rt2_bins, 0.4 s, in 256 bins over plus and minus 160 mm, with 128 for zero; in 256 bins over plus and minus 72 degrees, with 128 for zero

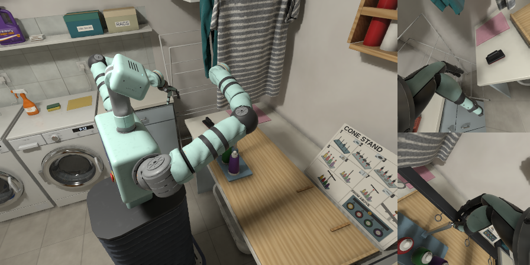R 535 16 340, 0 1 -100, 97 -24 0, 16, tips 14 24 104, 21 53 106, 6 54 105. L 382 444 227, 0 0 -100, -94 -34 1, 81, tips 13 10 103, 18 -89 104, 3 -90 105. Base. Camera -52 -673 861, 38 70 -60, 86 -51 -6

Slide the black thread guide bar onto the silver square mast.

0 128 127 127 128 128 128 249 128 128 128 128 128 128 128 128 128 128 128 128 128 128 128 0 128 128 128 128 128 128 128 128 128 128 128 128
